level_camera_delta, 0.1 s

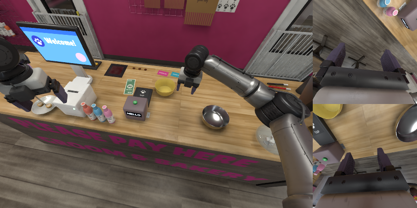R 144 453 432, -5 100 3, 96 6 -28, 61. L -354 320 250, 0 100 0, 95 0 32, 94. Camera 676, 0 80 60, 100 0 0

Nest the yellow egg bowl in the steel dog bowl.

R490519528501518502497 L500500500500500500500
